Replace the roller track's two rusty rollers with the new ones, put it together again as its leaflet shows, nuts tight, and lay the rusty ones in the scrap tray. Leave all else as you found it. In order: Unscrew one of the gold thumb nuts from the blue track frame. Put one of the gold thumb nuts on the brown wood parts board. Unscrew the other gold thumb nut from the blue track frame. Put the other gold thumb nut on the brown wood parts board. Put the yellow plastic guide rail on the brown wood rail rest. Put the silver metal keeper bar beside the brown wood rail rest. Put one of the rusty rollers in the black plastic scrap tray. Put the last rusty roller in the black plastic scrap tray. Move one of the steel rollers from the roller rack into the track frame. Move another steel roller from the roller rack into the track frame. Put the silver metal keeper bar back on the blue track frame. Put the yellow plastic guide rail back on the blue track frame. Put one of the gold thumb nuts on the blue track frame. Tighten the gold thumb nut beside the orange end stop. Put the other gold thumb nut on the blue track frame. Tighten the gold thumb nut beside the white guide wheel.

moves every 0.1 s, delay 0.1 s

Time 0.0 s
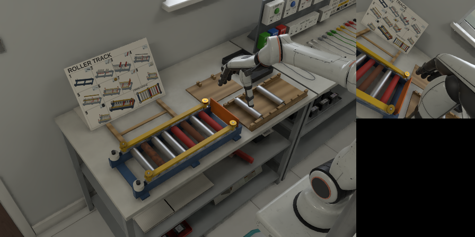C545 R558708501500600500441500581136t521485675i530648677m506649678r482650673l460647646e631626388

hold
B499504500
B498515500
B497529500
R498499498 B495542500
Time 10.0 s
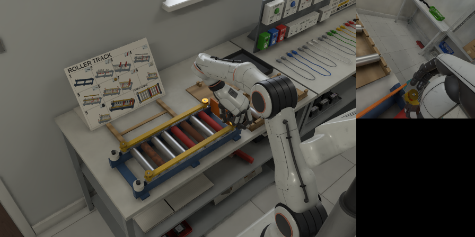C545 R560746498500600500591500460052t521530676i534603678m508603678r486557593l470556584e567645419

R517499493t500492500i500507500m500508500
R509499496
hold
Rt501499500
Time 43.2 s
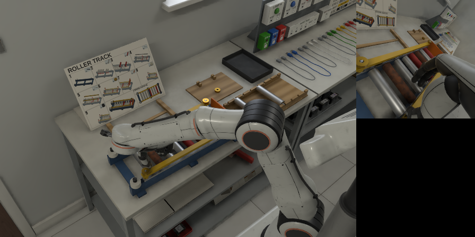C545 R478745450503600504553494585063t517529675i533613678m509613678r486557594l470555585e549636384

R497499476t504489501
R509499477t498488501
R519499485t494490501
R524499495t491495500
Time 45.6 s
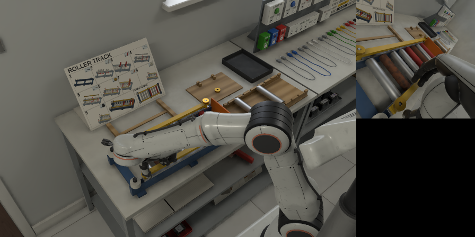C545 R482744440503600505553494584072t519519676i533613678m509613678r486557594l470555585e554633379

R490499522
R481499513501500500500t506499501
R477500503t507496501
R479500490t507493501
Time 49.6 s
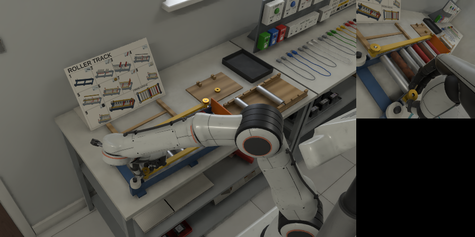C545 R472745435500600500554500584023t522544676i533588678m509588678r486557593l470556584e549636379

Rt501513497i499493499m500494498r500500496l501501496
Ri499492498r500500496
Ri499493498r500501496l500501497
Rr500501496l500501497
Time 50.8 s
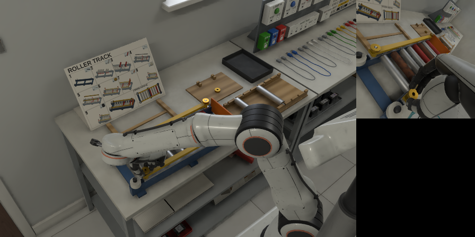C545 R472744434500600500554500584020t522547676i533588677m509587677r486560580l469559573e549636379

R501492500
R501492500
R502493500
R502494500
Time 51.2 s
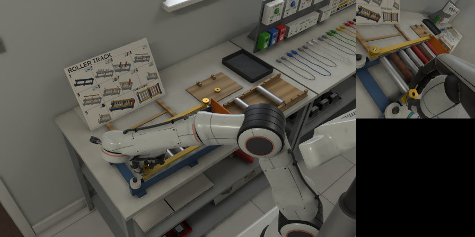C545 R472741435500600500554500584020t522547676i533588677m509587677r486560580l469559573e550635379

R501496500
hold
R501499500
hold
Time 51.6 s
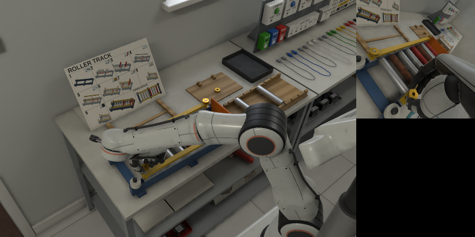C545 R472740435500600500554500584020t522547676i533588677m509587677r486560580l469559573e550635379

R503499502
R508498513500498500500
R515496527500497500500
R522494542500497500500
R527493552500496500500
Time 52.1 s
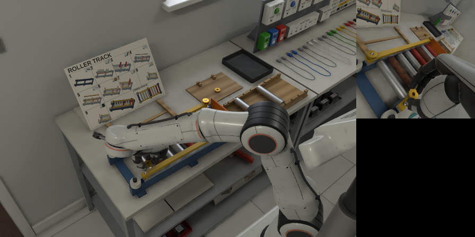C545 R475740440500600500552500586020t522547676i533588677m509587677r486560580l469559573e552634380

R528494555501495501500
R528494556501495501500
R529495558501496500500
R530496558502496500500
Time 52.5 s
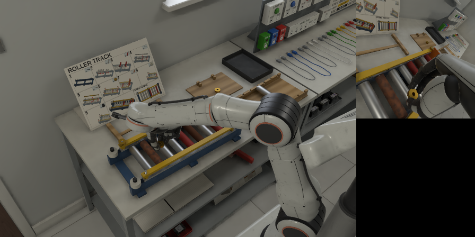C545 R486737464500600499545501589020t522547676i533588677m509587677r486560580l469559573e559632386

R532497559502495500500
R532497559502495500500
R530498557502496500500
R529499556502496500500
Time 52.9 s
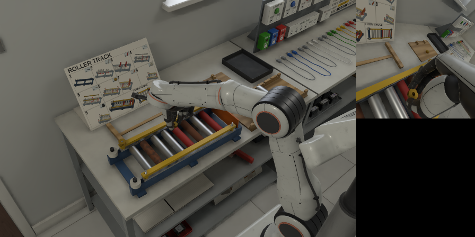C545 R499737489500600498539502592020t522547676i533588677m509587677r486560580l469559573e562633393

R530500556502495500500
R530501555502495500500
R531504557502496501500
R530507557502496501500
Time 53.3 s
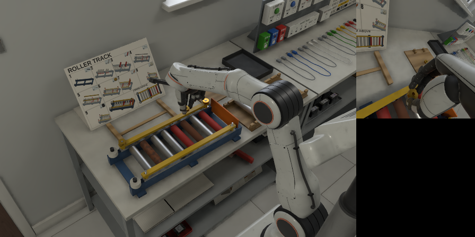C545 R512737514501600498532501595020t522547676i533588677m509587677r486560580l469559573e563636403

R529512556502496500500
R528518556502496500500
R528524554502496501500
R528527552503496501500
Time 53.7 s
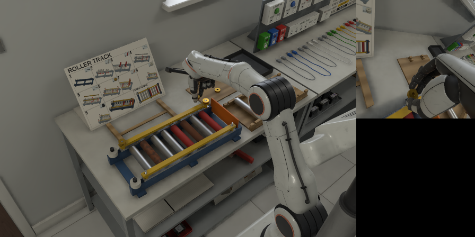C545 R524743538500600498526502596020t522547676i533588677m509587677r486560580l469559573e564645418

R524529548503496500500
R520529545502496500500
R516524535502497501500
R512516523
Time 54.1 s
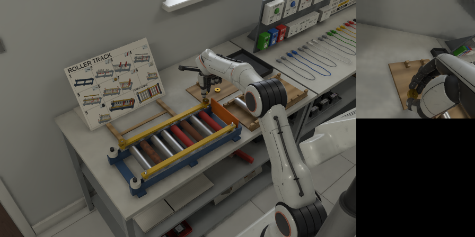C545 R535755559501600498520502598020t522547676i533588677m509587677r486560580l469559573e566659434

R506507512503499500500
hold
hold
hold
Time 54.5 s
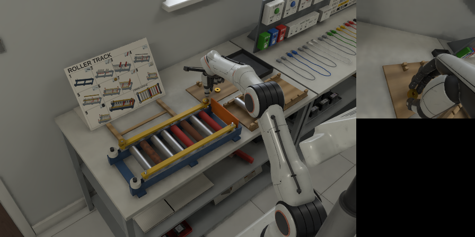C545 R538760566500600499518500598019t522547676i533588677m509587677r486560580l469559573e567664439

hold
Rt500513496r499501499
R499498499
R498498498
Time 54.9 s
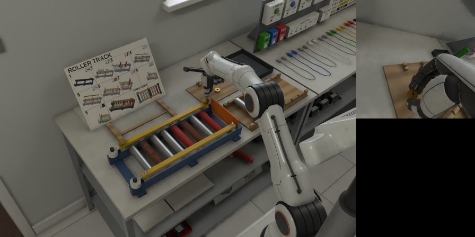C545 R538760566500600500518500598019t522547676i533588677m509587677r486560580l469559573e567664438

R498498498
hold
hold
R500508500
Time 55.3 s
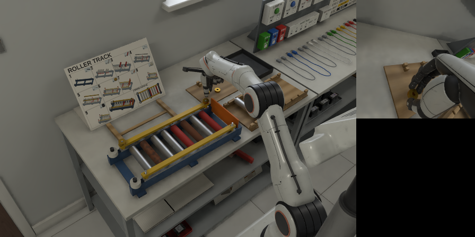C545 R537760566500600500518500598019t521547676i533588677m509588677r485561579l469559573e567664438

R499516500
R499517499
R499508499
R500503500
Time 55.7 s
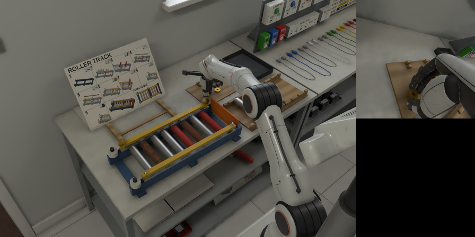C545 R537766566500600500518500598019t521547676i533588677m509588677r485561579l469559573e566666440

R501502500t501510497i499495499m500496499
Rt500503499i500498499m500499499
R500500499t500499500i500501500m500501500
R500499499t500499500i500501500m500501500
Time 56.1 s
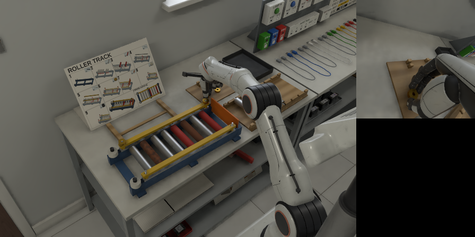C545 R537767566500600500518500598020t521547676i534589678m509588678r485561579l469559573e566667440

Rt500498500i500502500m500502500
Rt500498500i500502500m500502500
Rt500496500i500504500m500504500
Rt500497500
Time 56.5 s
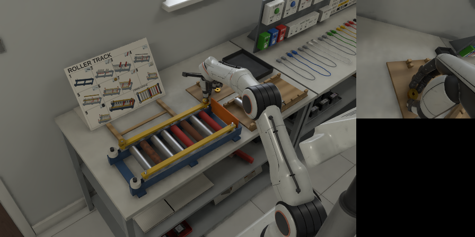C545 R537767566500600500518500598025t521544676i534591677m509590677r485561579l469559573e566667440

Rt500496500i500501500r501497504l500500503
Rm500501500r500497509l501497507
R501499499i500500501r500497509l500498505
Ri500501500m500501500r500499504l501498506
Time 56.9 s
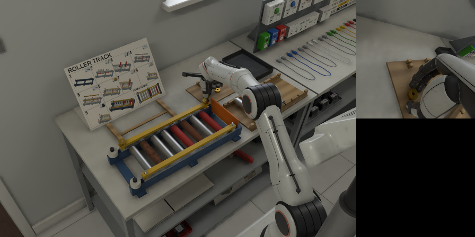C545 R537767566500600500518500598032t521540676i534593678m509593677r486558584l469558576e566667440

Rt501499501i500501500r500500503l501499505
Rr500500503l501498504
Rl501500502
R499492497t500497500i500502500m500502500r500500503l501500502
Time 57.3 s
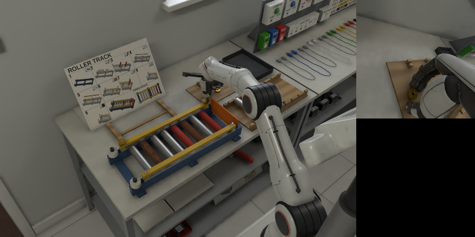C545 R537767566500600500518500598034t521539676i534594678m509594678r486557590l469556583e566667440

R498479495500499500500
R493464489500496500500t500498500i500501500r500500502
R486455479500491500500
R481454470500488500500
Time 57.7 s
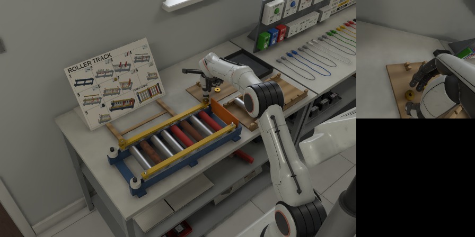C545 R536759564500600500515500599038t521537677i534596678m509596678r486557593l470556585e567662437

R480457463499487500500
R480465455499486500500
R482477447499485500500
R485488442499486501500
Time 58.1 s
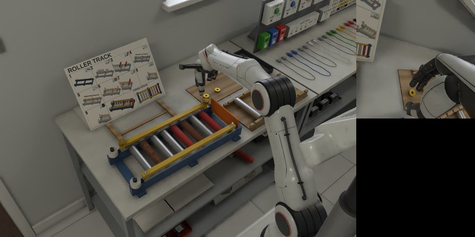C545 R527741549500600501496499600038t521537677i534596678m509596678r486557593l470556585e569647423

R487495439498486501500
R489498437498487500500
R489500438498488500500
R490500436498487500500
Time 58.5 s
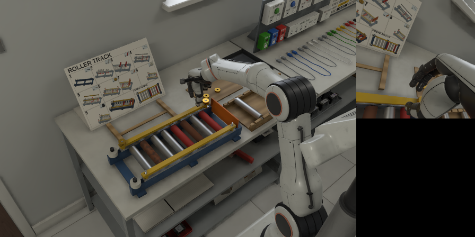C545 R521738524500600502476498597038t521537677i534596678m509596678r486557593l470556585e573634404

R490500438498488500500
R492500438498488500500
R494502436498488500500
R497503437497488501500
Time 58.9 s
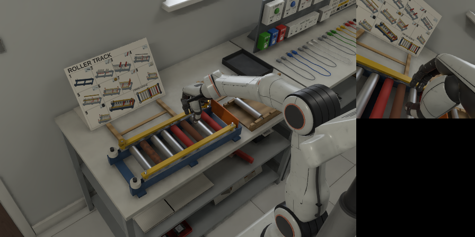C545 R516738497500600502458498591038t521537677i534596678m509596678r486557593l470556585e579627386

R499505441497489501500
R500507449498491500500
R500508462498494500500
R500506476498496500500
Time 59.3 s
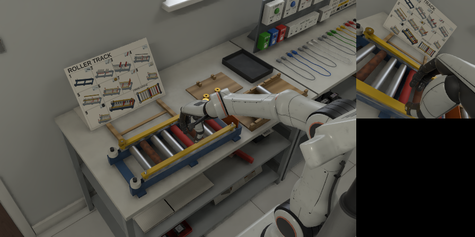C545 R515740472500600502445498583038t521537677i534596678m509596678r486557593l470556585e588625371

R500503490
hold
R501500500498500500500
hold
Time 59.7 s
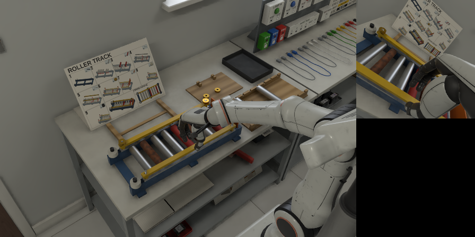C545 R515742466500600501442499581038t521537677i534596678m509596678r486557593l470556585e590625368

hold
hold
hold
R500500500
hold
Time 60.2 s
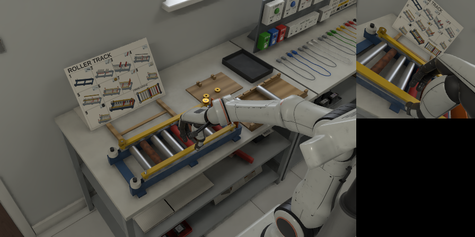C545 R515742466500600500442500581038t521537677i534596678m509596678r486557593l470556585e589625368

hold
hold
R500512501
R499523501
R499522501
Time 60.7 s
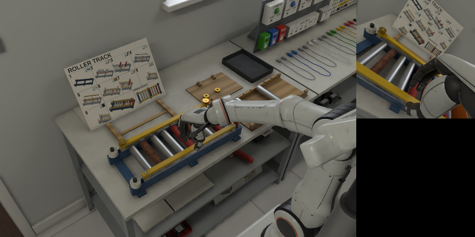C545 R515743466500600500442500581038t521537677i534596678m509596678r486557593l470556585e588625370

R500512500
R501505500
R501502500t500503500i500498500m500498500
R501501500t500509500i500493500m500492500
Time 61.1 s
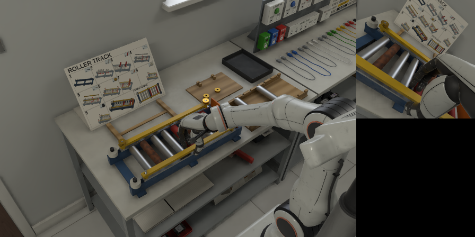C545 R515750466500600500442500581038t521537677i534596678m509596678r486557593l470556585e586625373

Rt500512500i500489500m500489500
Rt500512500i500489500m500489500
Rt501504499i500498500m500499500
Rt502515495i499495498m500496497r500501497l500500497
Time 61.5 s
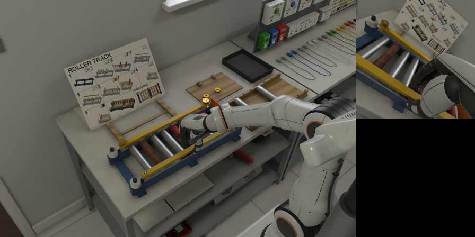C545 R515751466500600500442500581018t521547677i534586678m509586678r486557593l470556585e586625374

Rt503530488i497488495m499488494r500500496l501500496
Rt505539483i497482493m499483492r500500496
Rr500500496l501501496
Rt505539483i497481493m499482492r500500496
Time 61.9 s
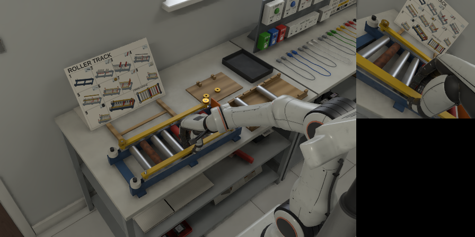C545 R515751466500600500442500581014t521550676i533585677m508585677r486557590l470556581e586625374

Rr500501496l501501497
Rr500501496l500501497
Rr500501496l500501497
R500498501
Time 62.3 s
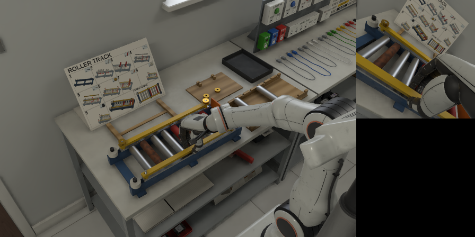C545 R515751466500600500442500581013t521550676i533584677m508585677r486557585l470557577e586625374

R500495501r499501497l500501497
R500492500
R500491501
R501492501t504538483r500502499l500501499
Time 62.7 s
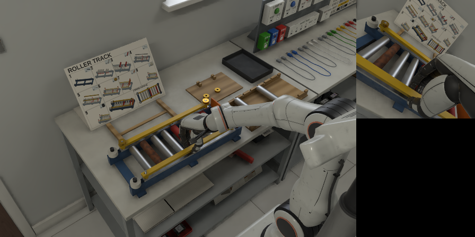C545 R515750466500600500442500581013t521550676i533585677m508585677r486558581l469559574e586625373

hold
R500497501
Rr499502499
hold
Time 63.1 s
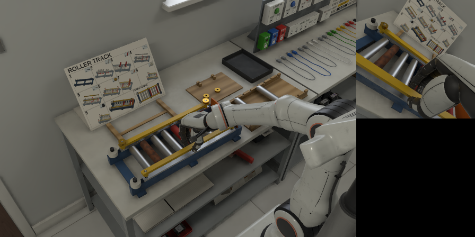C545 R515748466500600500442500581013t521550676i533584677m508585677r485561580l469560573e587625372

hold
R499498501
R498498501
R498497501500499500500
R499495501500499501500
R499493502
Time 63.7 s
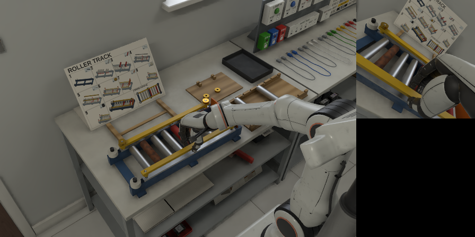C545 R515748466500600500441500581013t521549676i533584677m508584677r485561580l469560573e587625372

R499493502500500501500
hold
hold
hold
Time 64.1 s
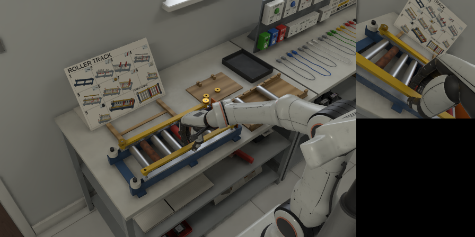C545 R515746466499600499441500581013t521549676i533584677m508584677r485561580l469560573e587625371

R499498502
hold
R499497501
R500495501501500500500
R500493501
R499493501501500499500
hold
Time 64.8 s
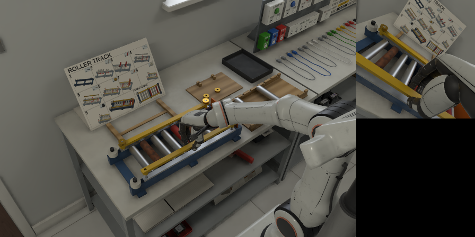C545 R515745466499600500441500581013t521549676i533584677m508584677r485561580l469560573e588625371

hold
hold
R500495502
R501492502
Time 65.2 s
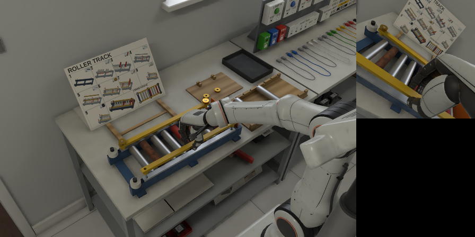C545 R515745466500600500441500581013t521549676i533584677m508584677r485561580l469560573e588625370

R500490501
R500490501
R500491501
R500492501
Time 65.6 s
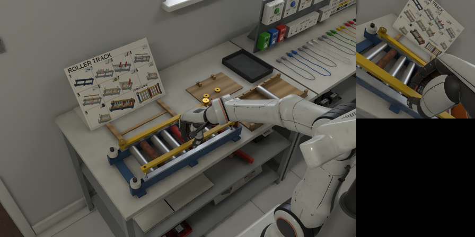C545 R515741466500600500441500581013t521550676i533584677m508584677r485561580l469560573e589625369

R500493500
R500493500
R500494500
Rt503538483
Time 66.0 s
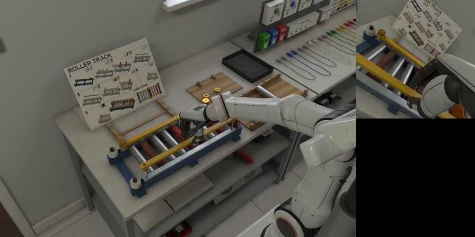C545 R515739467500600500441500581013t521550676i533584677m508584677r485561580l469560573e590625368

R501499500
hold
R499499502
R491497510
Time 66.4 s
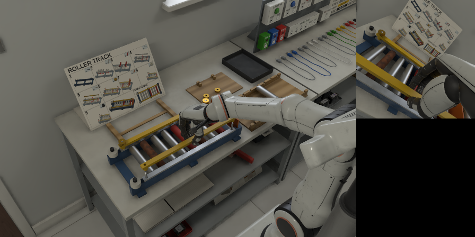C545 R515738467500600500441500581013t521550676i533584677m508585677r485561580l469560573e590625368

R481495521
R471493533500499499500
R463491541
R459492545
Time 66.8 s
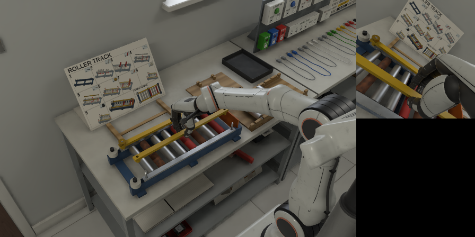C545 R505736478501600500440501580013t521550676i533584677m508585677r485561580l469560573e584626376

R459495545
R458501545502499501500
R458507545
R461516543
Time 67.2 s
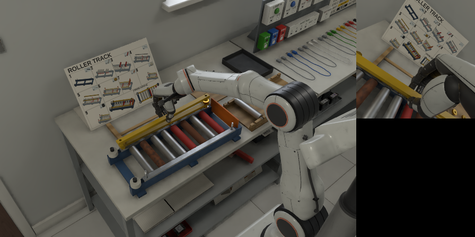C545 R487736497502600499440502580013t521550676i533584677m508585677r485561580l469560573e569632395

R464522542502500502500
R464528541
R465529539502499502500
R465530538t503537484i497481492m499481491
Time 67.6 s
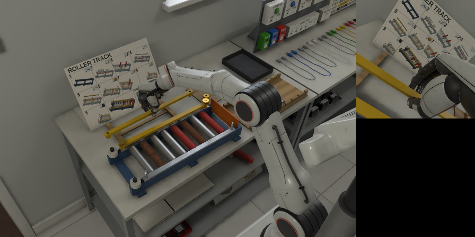C545 R470747516502600499439502579013t520550676i533584677m508585677r485561580l469560573e555645413

R468529536
R476524526
R483517518
R491507509
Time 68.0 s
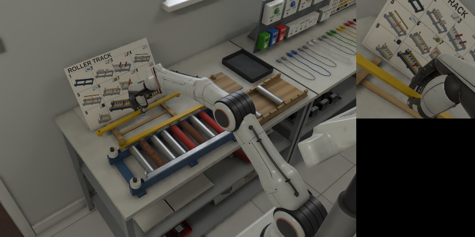C545 R458759529502600499439502579013t520550676i533584677m507585677r485561580l469560573e544665427

hold
hold
hold
hold
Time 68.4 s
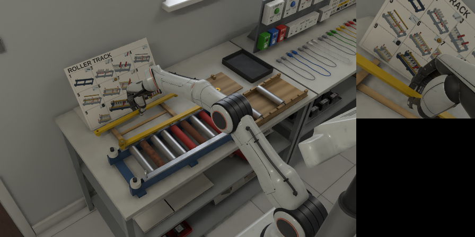C545 R456760531501600501439500579013t520550676i533584677m507585677r485561580l469560573e542669428

hold
R501506498
R500513497501501500500
R500514497
R501507499
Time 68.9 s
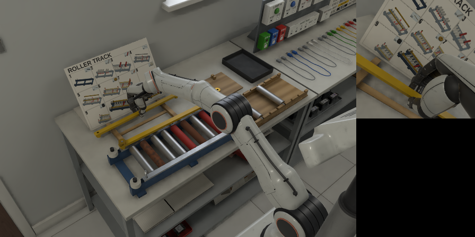C545 R456763530501600501439500579013t520550676i533584677m507585677r485561580l469560573e542669428

R501503499
R501502499t503529489i498486495m500486493
R501501499t501510497i499495498m500495498
R501500500t500499500i500501500m500501500
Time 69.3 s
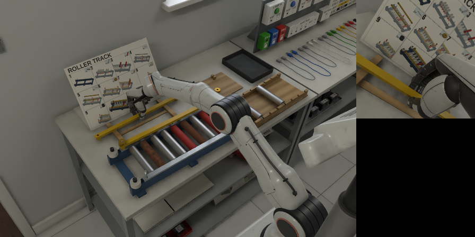C545 R456766530501600502439499580013t520550676i533584677m508585677r485561580l469560573e541669429

Rt500499500i500501500
Rt500499500i500502500m500502500
Rt500499500i500502500m500502500
Rt500494500i500506500m500506500r500499502l500499502
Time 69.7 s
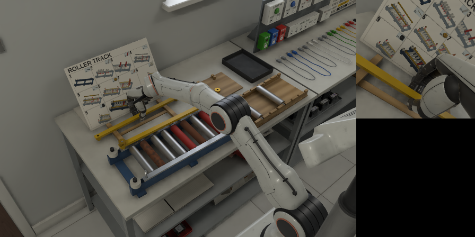C545 R456766530501600502439499580019t520547676i533586677m508587677r485561580l469560573e541670429

Rt501489500i500509500m500509500r500500505l500500504
Rt501491500i500507500m501507500r500497508l501498505
Ri501504501r500499504l502497508
R502497499499501500500t501502501i501499501m501498501r500497509l502497508
